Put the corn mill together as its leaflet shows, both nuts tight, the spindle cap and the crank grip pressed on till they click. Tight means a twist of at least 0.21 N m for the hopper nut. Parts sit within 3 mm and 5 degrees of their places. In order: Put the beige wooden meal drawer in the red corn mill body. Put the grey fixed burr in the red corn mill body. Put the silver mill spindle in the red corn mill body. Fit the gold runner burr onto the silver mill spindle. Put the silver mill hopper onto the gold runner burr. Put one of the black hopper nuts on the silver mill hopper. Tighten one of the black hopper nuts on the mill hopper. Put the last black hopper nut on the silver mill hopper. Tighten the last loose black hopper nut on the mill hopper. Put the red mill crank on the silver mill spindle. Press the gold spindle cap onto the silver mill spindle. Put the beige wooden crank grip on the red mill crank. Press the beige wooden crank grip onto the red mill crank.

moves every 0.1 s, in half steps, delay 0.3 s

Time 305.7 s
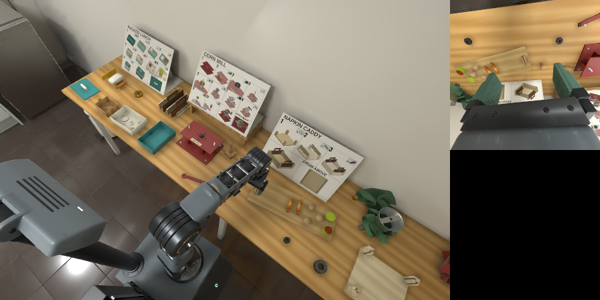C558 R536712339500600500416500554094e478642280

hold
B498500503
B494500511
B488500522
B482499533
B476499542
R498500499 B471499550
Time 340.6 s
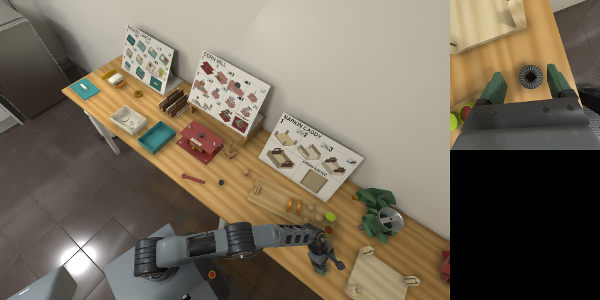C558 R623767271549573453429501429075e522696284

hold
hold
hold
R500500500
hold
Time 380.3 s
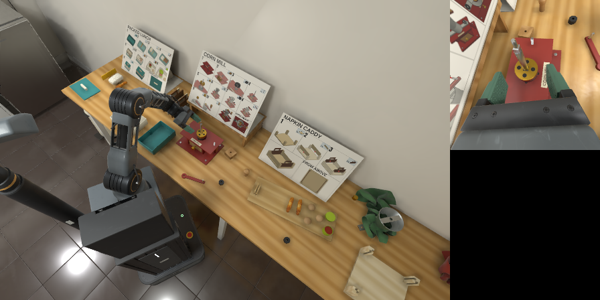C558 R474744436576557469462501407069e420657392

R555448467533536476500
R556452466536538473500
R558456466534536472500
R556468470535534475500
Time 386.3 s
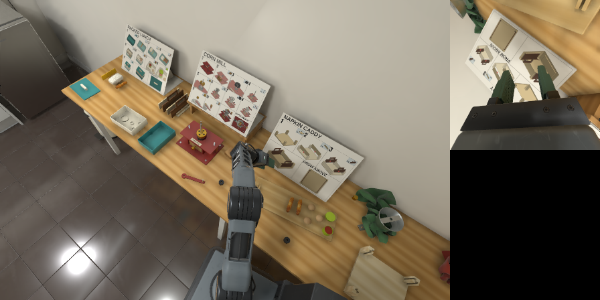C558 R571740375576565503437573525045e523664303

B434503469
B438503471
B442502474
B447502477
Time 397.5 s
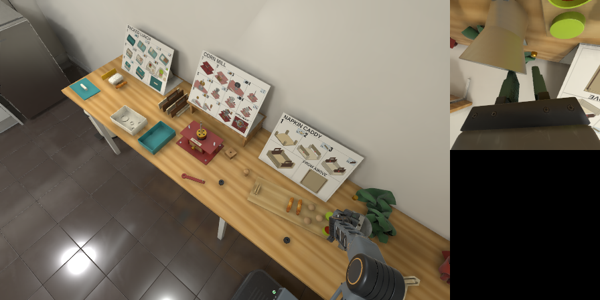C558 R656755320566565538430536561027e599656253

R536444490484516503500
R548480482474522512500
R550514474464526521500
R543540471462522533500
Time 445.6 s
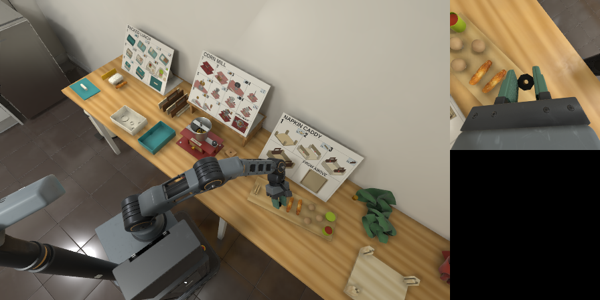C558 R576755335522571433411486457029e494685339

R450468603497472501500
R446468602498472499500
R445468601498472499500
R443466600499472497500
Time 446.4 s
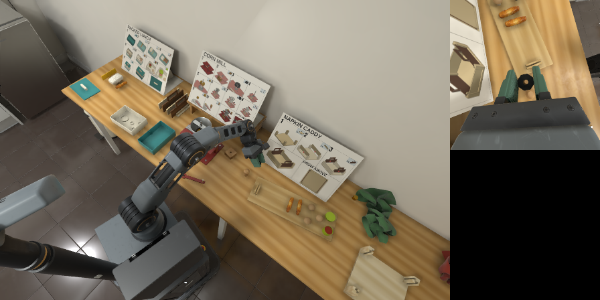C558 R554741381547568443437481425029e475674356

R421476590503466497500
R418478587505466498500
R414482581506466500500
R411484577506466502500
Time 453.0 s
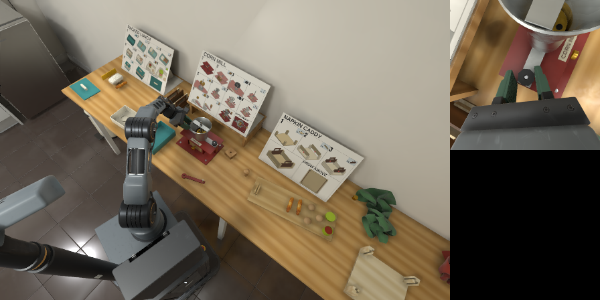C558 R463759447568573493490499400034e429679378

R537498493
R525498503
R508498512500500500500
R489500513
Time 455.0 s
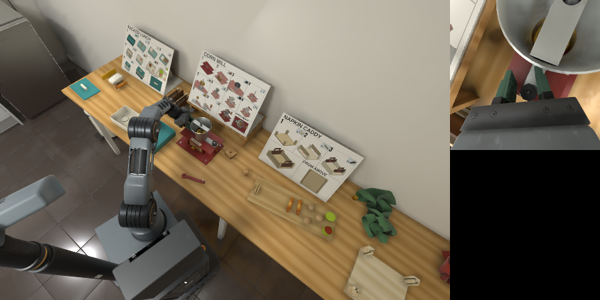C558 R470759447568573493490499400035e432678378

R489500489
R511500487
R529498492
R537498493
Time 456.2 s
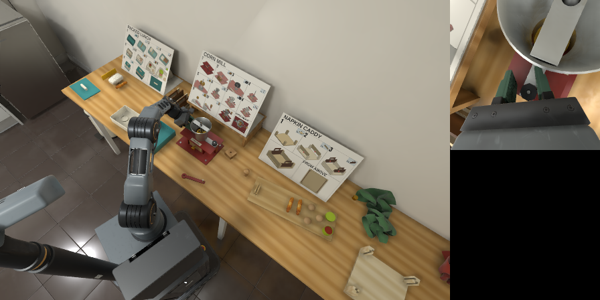C558 R470758447568573493490499400035e432678378

hold
hold
hold
R485500507
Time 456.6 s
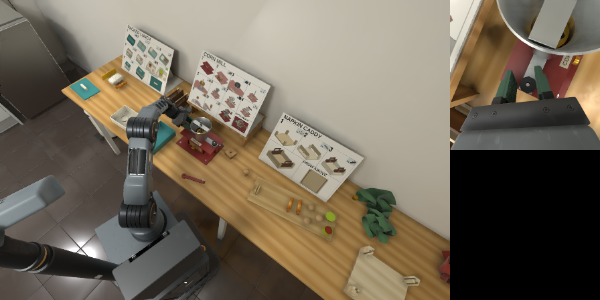C558 R467758447568573493490499400035e431679379

R472500506
R475502499
R491502490
R511500487
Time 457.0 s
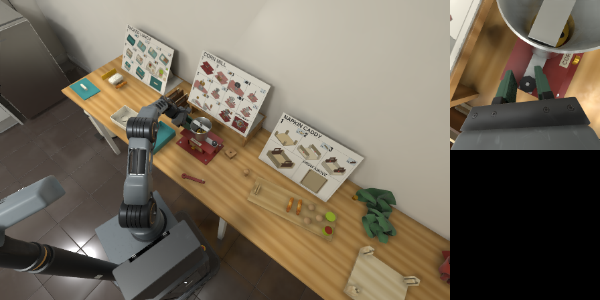C558 R466758447568573493490499400035e431679379

R529498492
R535500492
R534500494
R524500505
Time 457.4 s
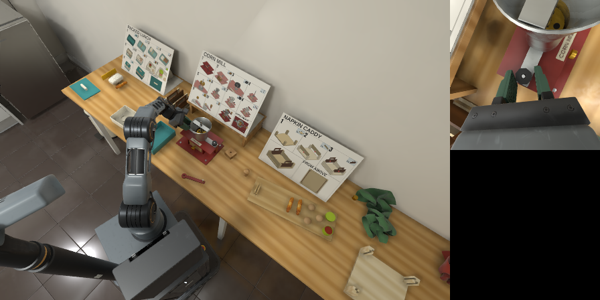C558 R464759446568573494491500400034e429677378

R508500514
R488500515
R473500509
R464500510
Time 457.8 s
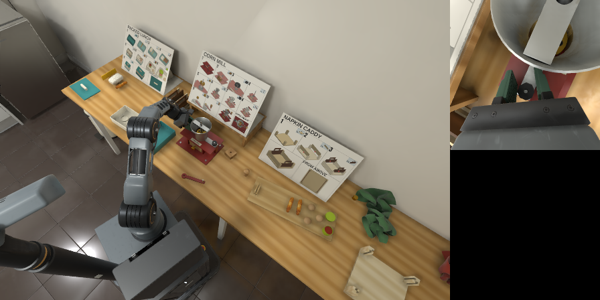C558 R470759446568573494491500400034e433677378

R460500509
R473500498
R489500489
R511500487
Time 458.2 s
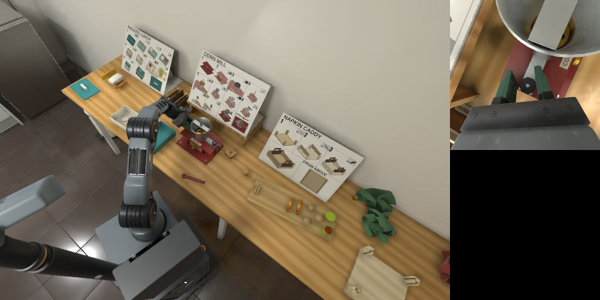C558 R466759447568573493490499400035e431679379

R526498493
R534500494
R536500495
R525500503
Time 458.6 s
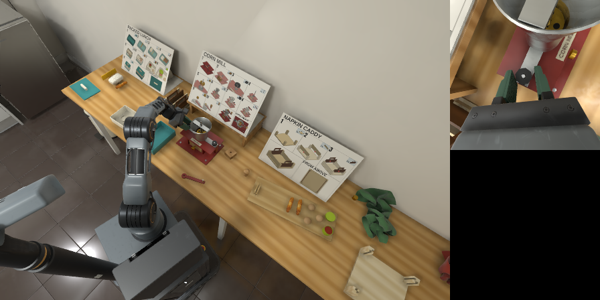C558 R464758446568573494491500400034e429677378

R508500514
R489502513
R473502509
R464502510
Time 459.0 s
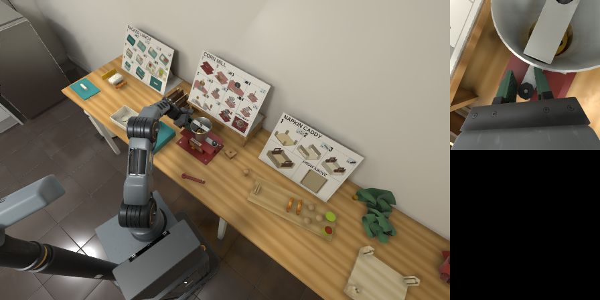C558 R470758446568573494491500400034e432677378

R463502507
R475500497
R487498489
R509500486
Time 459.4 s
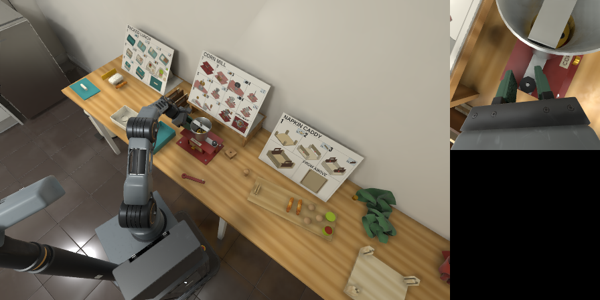C558 R467759447568573493490499400035e431679379

R526500493
R535502492
R537500493
R527500502
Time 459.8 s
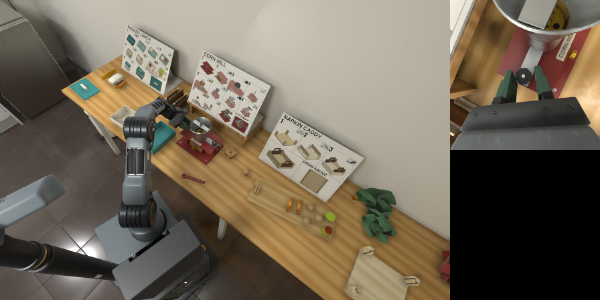C558 R464758446568573494491501400034e429677377

R510502512
R486500514
R472498506
R473498503
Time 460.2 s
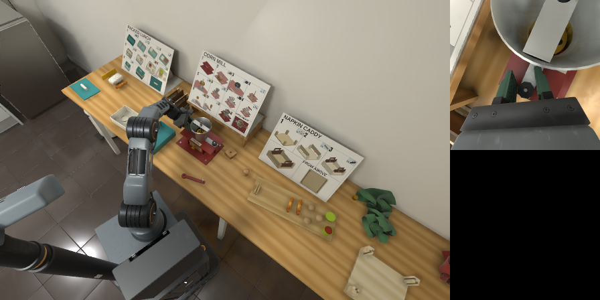C558 R469758446568573494491500400034e432677377

R482498497
hold
hold
hold
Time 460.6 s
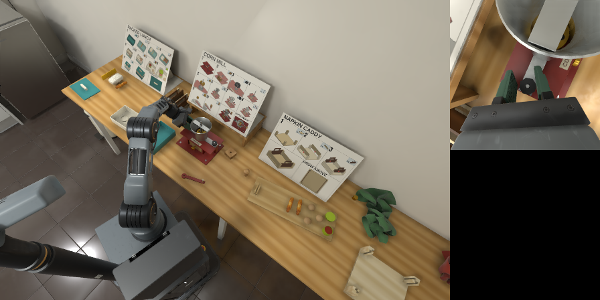C558 R467759447568573493491499400034e431678378

hold
R503500499
hold
hold
hold
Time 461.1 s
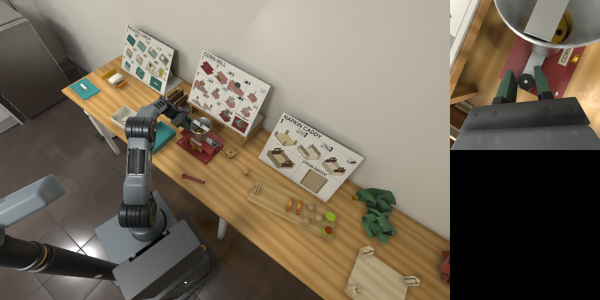C558 R466758447568573494491500400034e430678378

R500500500500488500500
R500500500500478500500
R499500502500474500500
R499500502500474500466
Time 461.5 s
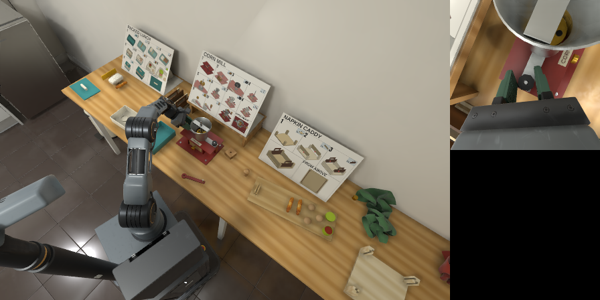C558 R466758447568573494491500400034e431678378

R499500502500484500500
hold
hold
hold
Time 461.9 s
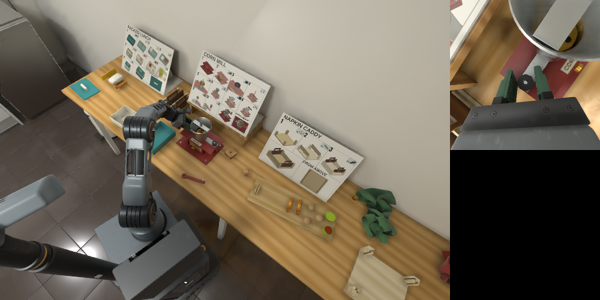C558 R466758447568573507510500401034e431673375

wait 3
R500500500500502500500
R501500498500512500500
R501500498500524500500
R501500496500536500500
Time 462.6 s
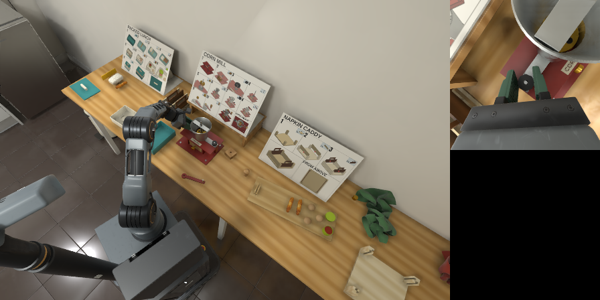C558 R466758447568573508511500401028e431673375

R501500496500544500500
R500500496500550500500
R500500496500550500500
R500500496500550500500
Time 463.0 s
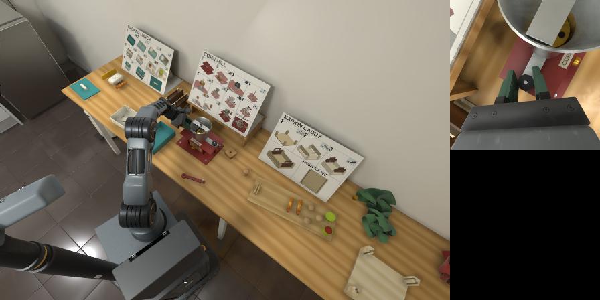C558 R466758447568573494491500400028e431676377

R499500497500550500500
R501500498501544498500
R501500498503538499500
R500500500503530499500
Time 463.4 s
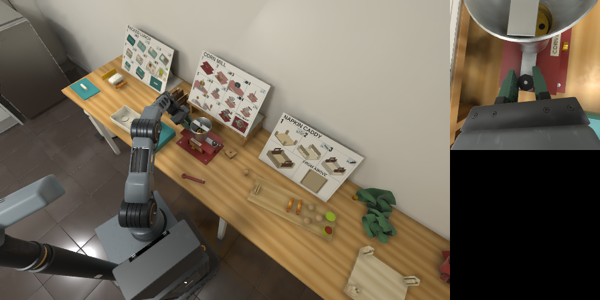C558 R466758446563573473461499408028e432686383

R500500500503524499500
hold
R502500501500508500500
hold
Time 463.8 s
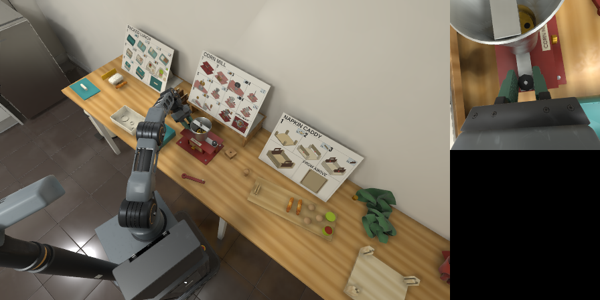C558 R465758445553573457437499422029e434696386

hold
R502500501502502501515
R501500503502502501509
hold
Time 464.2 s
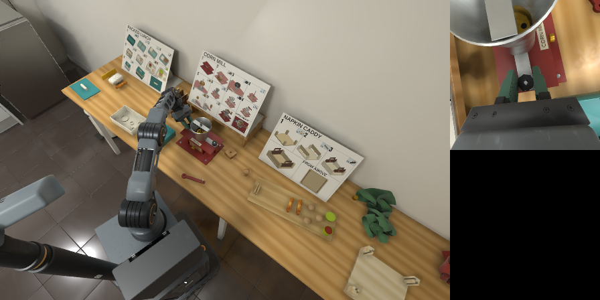C558 R465758445551573455434499425028e434698387

R502500501501502498500
hold
hold
hold
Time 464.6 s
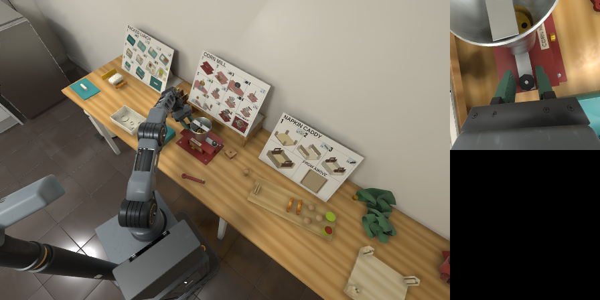C558 R466758445551573455434500425042e434698387

R497500501
hold
hold
hold
R502500501500484500497
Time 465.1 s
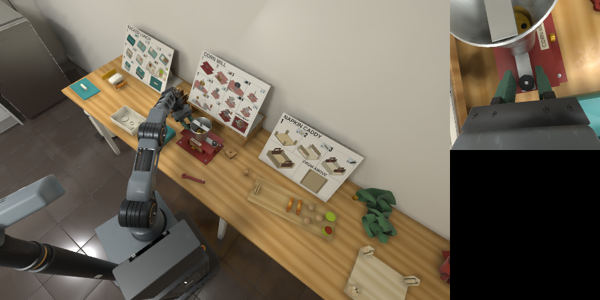C558 R466758445551573455434500425037e434698387

R501500503500468500500
R503498503500452500507
R505498504500442500500
R501498503499448502500
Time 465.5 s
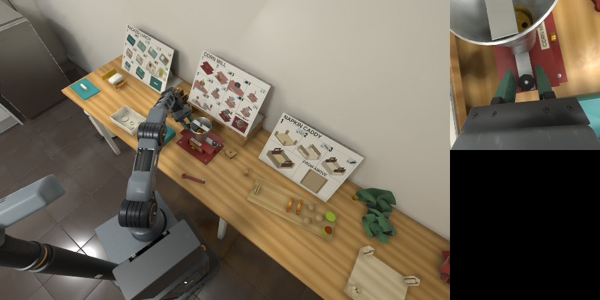C558 R466759445553573457437500422037e434696386

R499498502500460500466
R499500502502478501500
hold
R500500500500500500500
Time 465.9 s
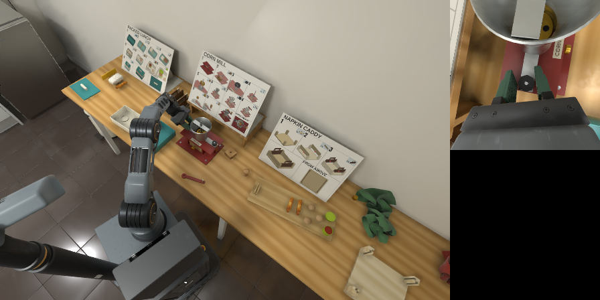C558 R466758446565573480471499404034e431683381

hold
hold
hold
hold
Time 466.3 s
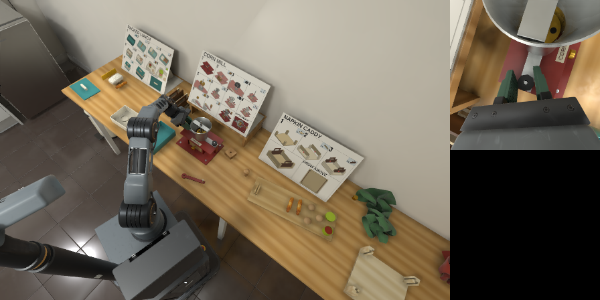C558 R466758446567573487480500402029e431680379

R500500500500502500500
R500500500500510500500
R501500498500520500500
R499500497500532500500
R499500497500538500500
R499500497500542500500
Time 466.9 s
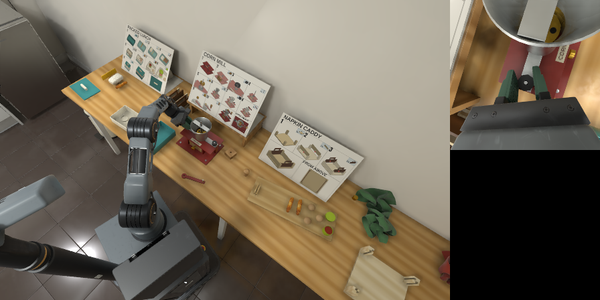C558 R466758446567573485479500402029e431681380

R499500497500540500500
R498500499500536500500
R500500500502528501500
R500500500503524499500
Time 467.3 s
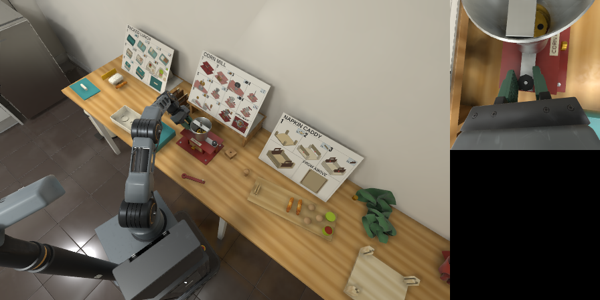C558 R466758446561573469455499411029e432688384

R503500499501520498500
R503500499
hold
hold
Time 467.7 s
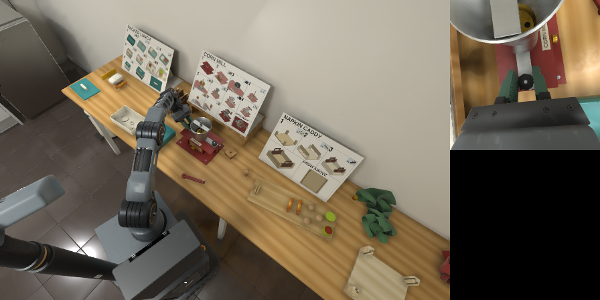C558 R465758445554573458440499420028e434696386

R502500501500504500514
R502500501500504500510
hold
hold
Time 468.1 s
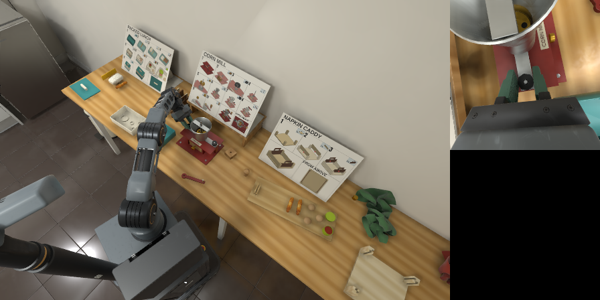C558 R465758445552573455435499424028e434697387

hold
hold
hold
R498500499
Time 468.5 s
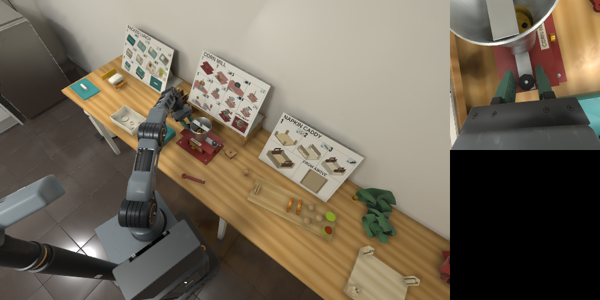C558 R466758445551573455434499425038e434698387

hold
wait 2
R493490506
R484480513502500501500
R474474518506506502500
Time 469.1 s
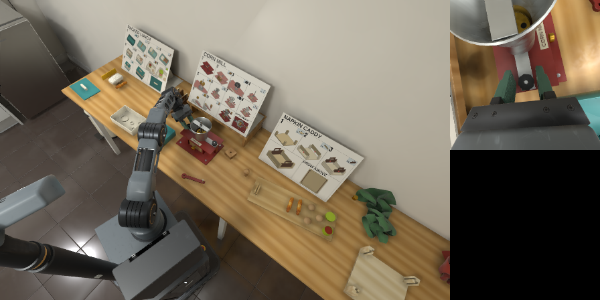C558 R465758445551573454434499425038e434698387

R468474516511512506505
R467484509517522511500
R467496502525534514500
R465502495528542517500
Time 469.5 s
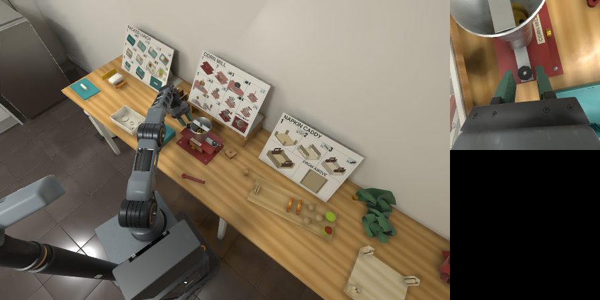C558 R461754448548575455431501427038e433700388

R461502490525546518497
R459498489523550519500
R459496489521552519500
R460494487519552518500
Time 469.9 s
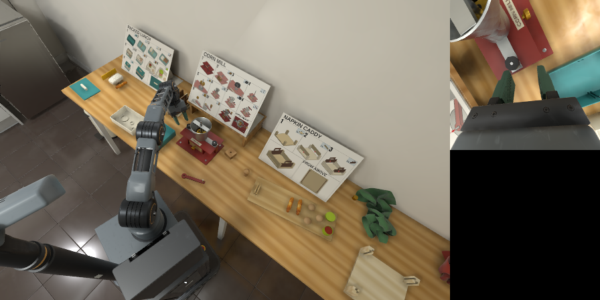C558 R453753448528587460414504448043e434695386

R463494484514552518500
R468500477511554517500
R475506469505554515500
R484514458501556513500
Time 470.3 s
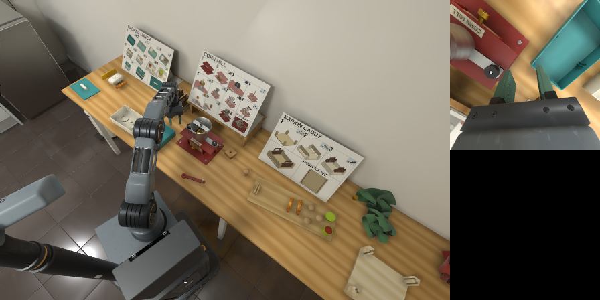C558 R444752445501595468401497486040e436684381

R493522446498556512500
R500530434494556511500
R505536425491556507500
R513534420490556505500
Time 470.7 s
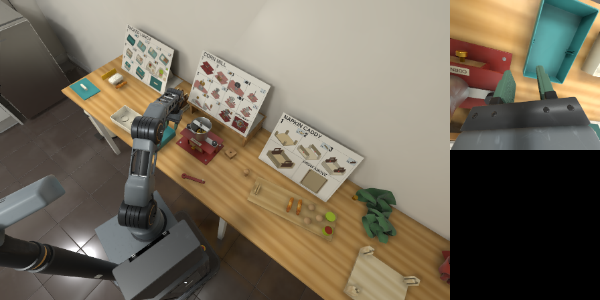C558 R439755438479595476405486527040e438674375

R522528419490556503500
R535520419489556500500
R544516423490556498500
R552512426493558497500
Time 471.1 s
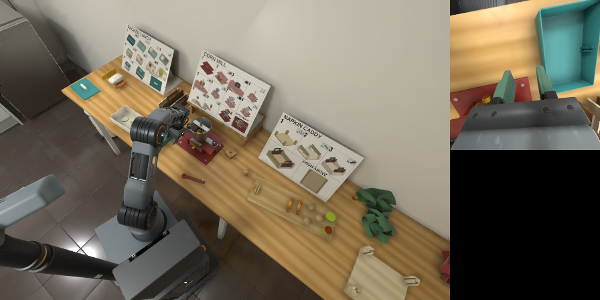C558 R441762421465592482426485566040e442665366

R557508428493558495500
R560506427491556495500
R560504427491556495500
R557502423493556495500
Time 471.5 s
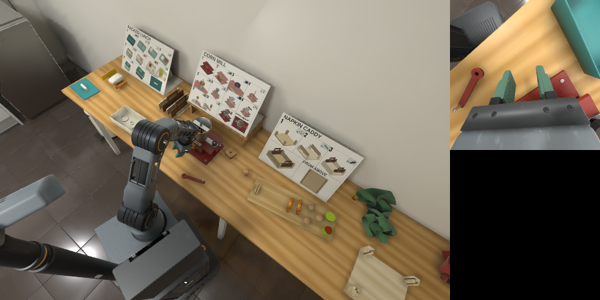C558 R451766404461592493462490592040e448658356

R551502423493554495500
R540506429493550495500
R529510440493542495500
R517516461494526498500
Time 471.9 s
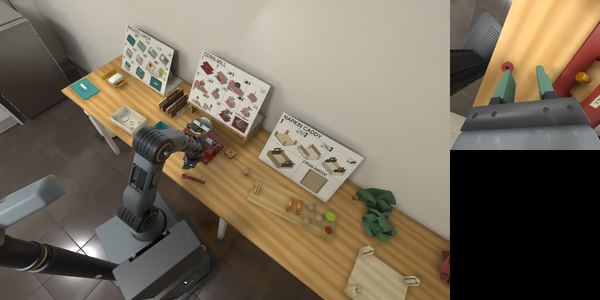C558 R464766387463593505504496600040e452653345

R509518482498512499500
R504514495
hold
hold
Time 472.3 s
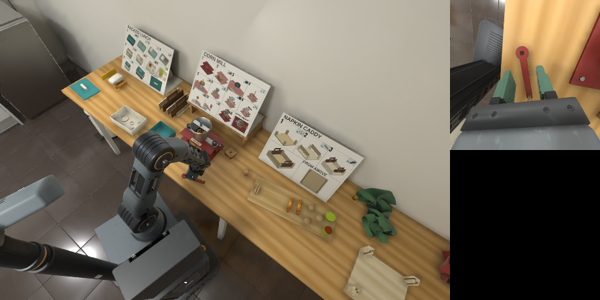C558 R469769376467594511531500595040e454650338

hold
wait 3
R501508498
R501518498
R501530498
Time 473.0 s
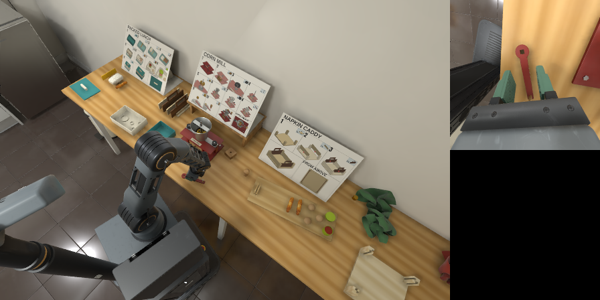C558 R470770376467594511531500595040e455651339

R501536498
R500530500
R500520500
R500510500
